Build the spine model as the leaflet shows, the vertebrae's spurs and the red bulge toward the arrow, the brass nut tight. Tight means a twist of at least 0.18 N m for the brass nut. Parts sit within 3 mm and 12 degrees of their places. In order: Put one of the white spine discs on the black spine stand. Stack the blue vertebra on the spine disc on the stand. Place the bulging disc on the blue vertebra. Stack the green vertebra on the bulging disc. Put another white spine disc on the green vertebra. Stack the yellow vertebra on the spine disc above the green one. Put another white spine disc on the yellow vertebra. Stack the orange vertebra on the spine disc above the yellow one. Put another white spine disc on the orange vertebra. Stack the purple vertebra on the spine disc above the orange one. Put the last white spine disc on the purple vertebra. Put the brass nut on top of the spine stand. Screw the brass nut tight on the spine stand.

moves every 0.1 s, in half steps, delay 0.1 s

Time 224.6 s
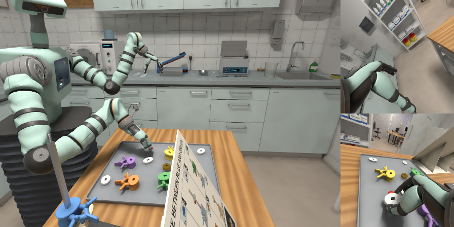C522 R477606419531592526561502421020t512516604i513559605m505537556e404586371 L476550538500600500402500482081t513510603i518411604m503410605e418567514

R497488502
hold
hold
hold
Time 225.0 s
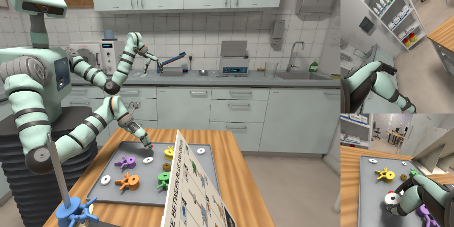C522 R477605420531592526561502421019t512517604i513560605m505537556e404587372 L476550538500600500402500482081t513510603i518411604m503410605e418567514

R498486501
R498472501
R497460502e513498507
R498448501e519498511
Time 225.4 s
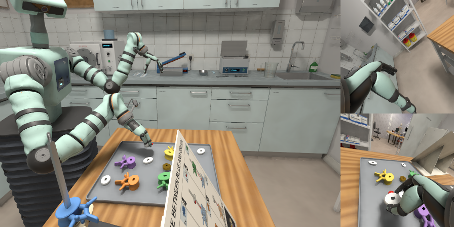C522 R477600419531592526561502421019t512517604i513560605m505537556e405587373 L476550538500600500402500482081t513510603i518411604m503410605e418567514

R499436496e521500517
R497430487500502497500e519502518
R500432470m500500501e512496503
R500442454502502496500t500506499i501494499e505486484
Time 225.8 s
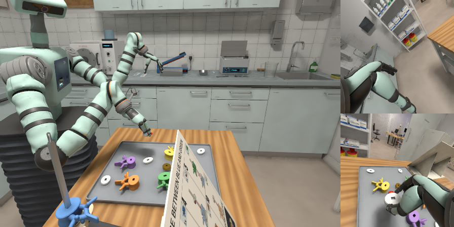C522 R477586416532591526561501421019t512517604i513560605m505537556e409586375 L476551538500600500402500482081t513510603i518411604m503410605e418567514

R499450443502504496500t500505500i501495500
R500458437502504496500t500504500
R501464433504502495500
R500468432504502495500i500496499
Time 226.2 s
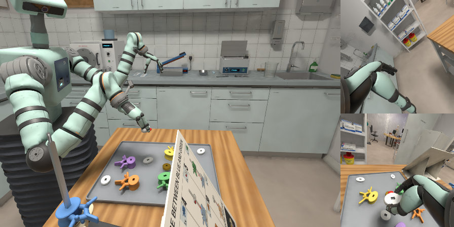C522 R478577402536589528559502419020t512516605i513560606m505537557e405582367 L476550538500600500402500482081t513510603i518411604m503410605e418567514

R500468432504504495500
R500468432502504496500
R497468431501504494500
R493468432501504494500
